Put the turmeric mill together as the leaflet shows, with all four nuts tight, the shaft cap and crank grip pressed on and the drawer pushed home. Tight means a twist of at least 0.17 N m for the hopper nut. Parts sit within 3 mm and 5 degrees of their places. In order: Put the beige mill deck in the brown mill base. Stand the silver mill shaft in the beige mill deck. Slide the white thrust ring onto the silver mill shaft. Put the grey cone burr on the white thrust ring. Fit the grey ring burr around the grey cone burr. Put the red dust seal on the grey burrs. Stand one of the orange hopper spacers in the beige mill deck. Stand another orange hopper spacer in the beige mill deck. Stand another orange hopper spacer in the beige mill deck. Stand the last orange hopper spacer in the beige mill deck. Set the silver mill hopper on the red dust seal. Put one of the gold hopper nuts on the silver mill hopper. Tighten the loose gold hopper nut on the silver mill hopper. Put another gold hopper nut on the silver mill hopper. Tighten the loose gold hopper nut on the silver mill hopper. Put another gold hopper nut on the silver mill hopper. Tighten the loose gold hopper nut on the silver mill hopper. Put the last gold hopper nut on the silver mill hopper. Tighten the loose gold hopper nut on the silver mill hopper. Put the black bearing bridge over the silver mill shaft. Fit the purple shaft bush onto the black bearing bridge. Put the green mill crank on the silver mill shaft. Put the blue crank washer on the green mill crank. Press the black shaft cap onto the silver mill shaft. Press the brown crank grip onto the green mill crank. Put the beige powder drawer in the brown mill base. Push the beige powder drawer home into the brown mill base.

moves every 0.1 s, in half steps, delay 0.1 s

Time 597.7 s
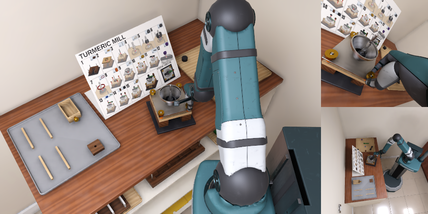C551 R525730440500600500488500599014t517526624i515566626m507544573e536593387

Rt488501500i511499500
Rt483506500i515495500
Rt487508500i512492500
Rt496510500i505491499
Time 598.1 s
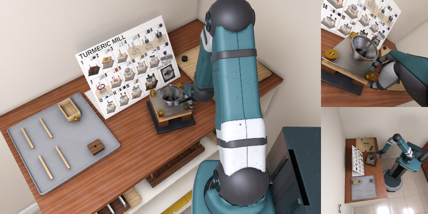C551 R525730440500600500488500599010t501529625i529563626m507544573e536593387

Rt506513499i496487497
Rt511515498i492485495
Rt513510499i493489496
Rt513509499
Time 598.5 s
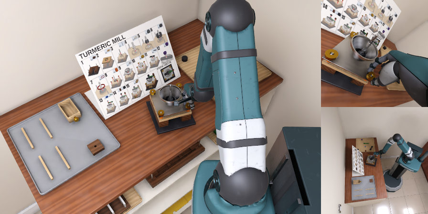C551 R525730440500600500488500599001t502535625i528557625m507544573e536593387

Rt513509498i494490496
Rt513510497i494490496
Rt514512496i494489495
Ri494488495
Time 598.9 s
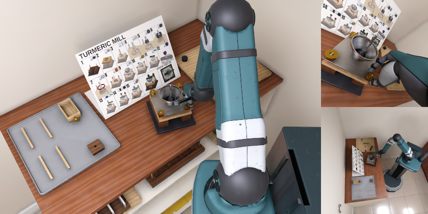C551 R525730440500600500488500599005t506531625i524560626m507544573e536593387

Rt513514495i494488495
Rt512516495
Rt511517495
Rt505500500i498502500
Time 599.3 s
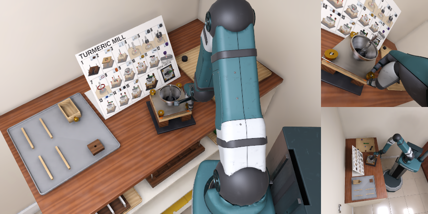C551 R526730440500600500488500599009t514529625i516562625m507544573e536593387

Rt503497499i499505500
Rt502495499i499506500
R500500500t498497500i502504500
Rt490499500i508501500
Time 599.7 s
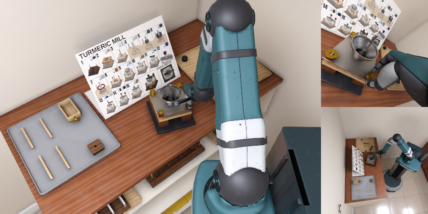C551 R525730440500600500488500599016t517525624i515568625m507544573e536593387

Rt485504500i514496500
Rt484507500i514493500
Rt492509500i508491500
Rt502512499i499489498
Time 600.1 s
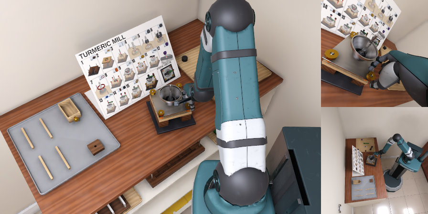C551 R525730440500600500488500599008t499530625i531562626m507544573e536593387

Rt510515498i493485496
Rt512515498i492485495
Rt512509500i494490497
Rt513509499
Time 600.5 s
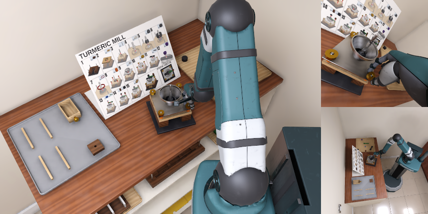C551 R525730440500600500488500599001t503535625i527557626m507544573e536593387

Rt513509498i494490496
Rt513511497i494489495
Rt514512496i494489495
Rt513513495i494488494
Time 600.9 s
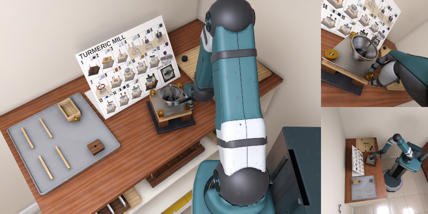C551 R525730440500600500488500599006t507531625i523560626m507544573e536593387

Rt513515495i495487495
hold
Rt509517495
Rt503498499i499503500
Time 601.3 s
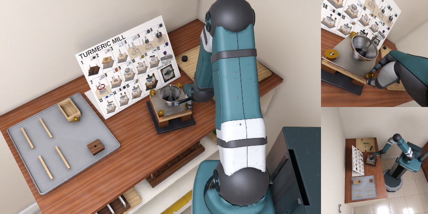C551 R526730440500600500488500599009t516529625i516563626m507544573e536593387

Rt502495499i499506500
Rt499495500i500505500
Rt493498500i506503500
Rt486502500i512498500
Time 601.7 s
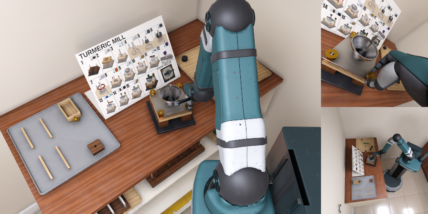C551 R525730440500600500488500599016t516524625i516568626m507544573e536593387

Rt484507500i515494500
Rt488508500i511492500
Rt498510500i503490499
Rt507514499i495487497
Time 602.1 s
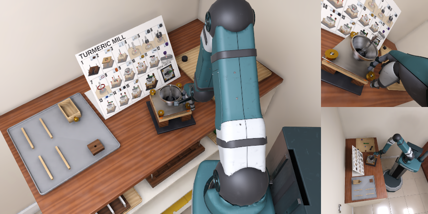C551 R525730440500600500488500599005t500532625i531560626m507544573e536593387

Rt512515498i492485495
Rt513509499i493489496
Ri494490496
Rt513509498i493490496
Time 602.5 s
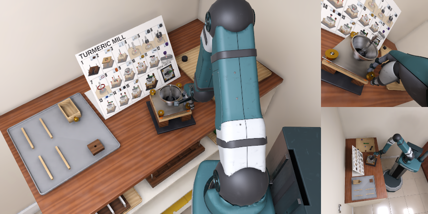C551 R525730440500600500488500599002t504534625i527557625m507544573e536593387

Rt513511497
Rt513512496i493489495
Rt512514495
Rt512515495i495487495
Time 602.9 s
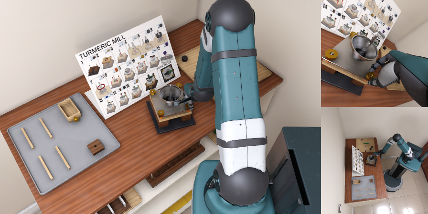C551 R525730440500600500488500599007t510530625i521561626m507544573e536593387

Ri497486495
Rt509516495
Rt504499499i497503500
Rt503496499i498506500
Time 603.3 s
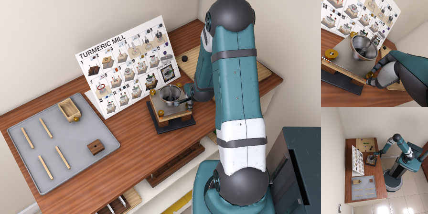C551 R526730440500600500488500599009t516529625i516562626m507544573e536593387

Rt501495500
Rt496497500i503504500
Rt489500500i510500500
Rt484505500i515495500
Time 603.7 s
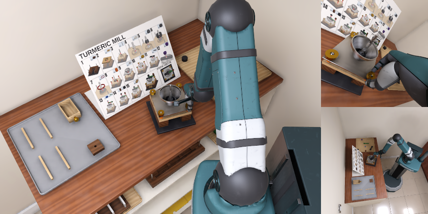C551 R525730440500600500488500599016t513525625i519568626m507544573e536593387

Rt485507500i513493500
Rt494509500i506491499
Rt504513499i497488497
Rt511516498i492485496
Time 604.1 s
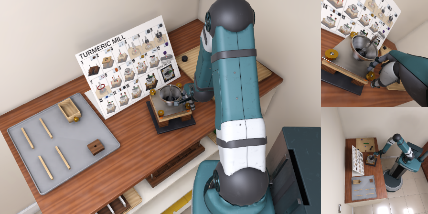C551 R525730440500600500488500599002t501534625i530558625m507544573e536593387

Rt513510499
hold
Rt512509498i494490496
Rt513510497i494489495
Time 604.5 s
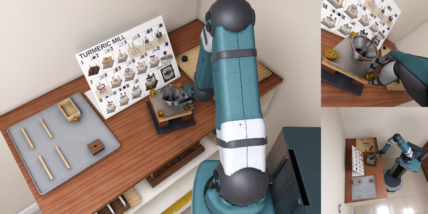C551 R525730440500600500488500599002t504533625i527558626m507544573e536593387

Rt513511496i493489494
Rt513513496
Rt513514495i495488495
Ri496487495
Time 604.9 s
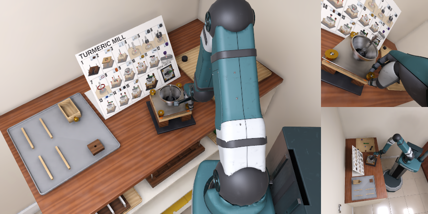C551 R525730440500600500488500599008t510530625i520561625m507544573e536593387

R500500500t510516495
Rt504500499i496502500
Rt502497500i498504501
Rt502495500i499506501
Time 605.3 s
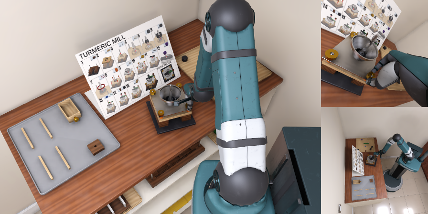C551 R525730440500600500488500599012t516527625i515564626m507544573e536593387

Rt498497500i501504500
Rt492499500i508502500
Rt485503500i513497500
Rt484507500i515493500
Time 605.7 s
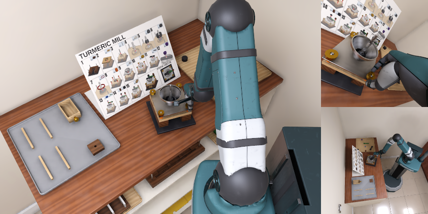C551 R525730440500600500488500599016t509525625i522567626m507544573e536593387

Rt490509500i509492499
Rt500511499i501489498
Rt509515498i494486496
Rt512515497i492485495
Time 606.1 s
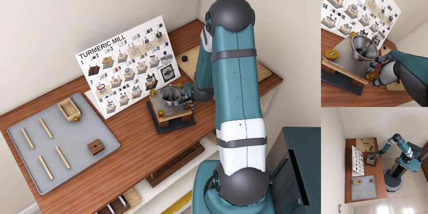C551 R525730440500600500488500599000t501535625i529557625m507544573e536593387

R500500500t513509499i494490497
Rt513508499i494490496
Rt514509498i494490496
Rt513511497i493490495
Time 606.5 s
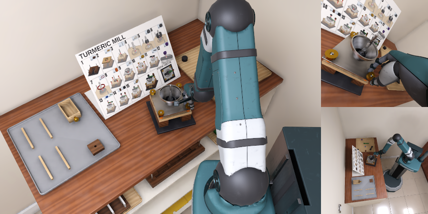C551 R525730440500600500488500599003t505533625i526558626m507544573e536593387

Rt513512496
Rt513513496i494488495
Rt512515495i495487495
Rt511516495
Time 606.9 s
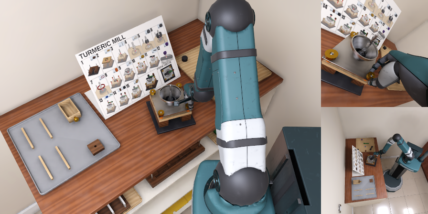C551 R525730440500600500488500599008t512530625i518561626m507544573e536593387

hold
Rt503498499i499503500
Rt502495499i499506500
Rt500495499
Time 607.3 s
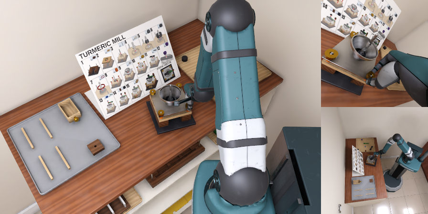C551 R525730440500600500488500599012t516527625i515564625m507544573e536593387

Rt495497500i505504500
Rt487501500i511499500
Rt484506500i515495500
Rt487508500i512492500
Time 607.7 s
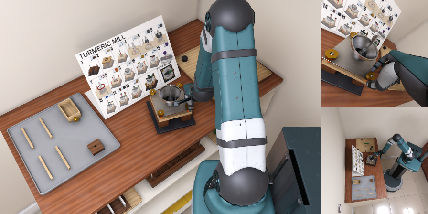C551 R525730440500600500488500599014t506526624i525566626m507544573e536593387

Rt496510500i504491499
Rt506513499i496487497
Rt511515498i492485495
Rt514510499i494489497
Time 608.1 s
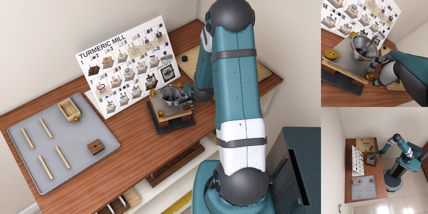C551 R525730440500600500488500599001t502535624i528557625m507544573e536593387

Ri494490497
Rt513509498i494490496
Rt513510497i494489495
Rt513512496i494489495
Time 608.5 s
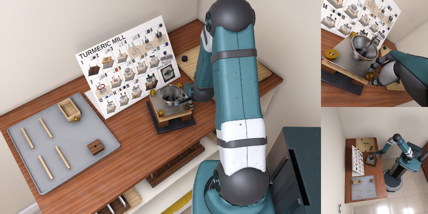C551 R525730440500600500488500599004t505532625i525559626m507544573e536593387

Rt513513496i494488495
Rt513514495i494488495
Rt512516495
hold
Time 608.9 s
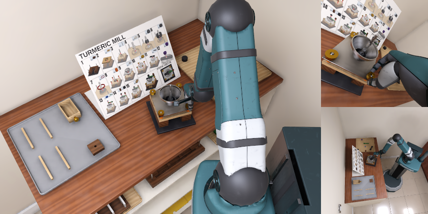C551 R525730440500600500488500599009t513529625i517562626m507544573e536593387

Rt504500500i498502500
Rt502497499i499505500
Rt501495499i499506500
Rt497497500i502504500
